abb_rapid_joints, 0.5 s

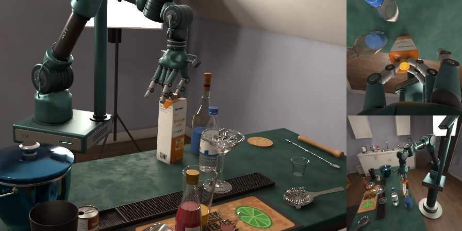R joints -70 27 82 0 70 103, 225 560 240, 0 1 -100, 84 -55 0, 16, tips 0 -20 143, 35 78 145, 12 15 146, -12 14 145, -35 85 143. Camera 1551 873 612, -92 -22 -31, -25 97 6
MoveAbsJ [-70.0,27.4,82.5,0.3,69.7,102.9], vmax, fine, tool0;
g_MoveTo 15.9;
Set_thumb [0.0,-19.6,143.0];
Set_index [34.5,78.4,144.9];
Set_middle [11.5,15.1,145.6];
Set_ring [-11.5,13.9,145.2];
Set_little [-34.5,84.8,142.7];

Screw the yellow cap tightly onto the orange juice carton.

MoveAbsJ [-70.0,28.1,83.5,0.5,68.5,123.8], vmax, fine, tool0;
g_MoveTo 1.3;
Set_thumb [0.0,4.9,131.0];
Set_index [34.5,78.1,145.1];
Set_middle [11.5,-4.4,137.0];
Set_ring [-11.5,-5.7,136.8];
Set_little [-34.5,89.8,139.5];
